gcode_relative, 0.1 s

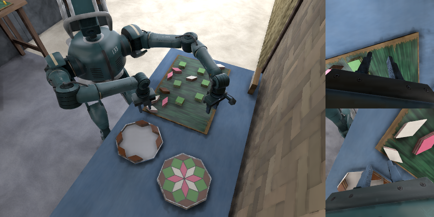R 382 57 64, 0 0 -100, 19 98 0, 41. L 592 341 65, 0 0 -100, -1 -100 0, 41. Base. Camera 945 -231 902, -49 35 -80, 59 81 0

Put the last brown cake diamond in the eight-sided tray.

M100 (base) -5.6 14.5 2.6
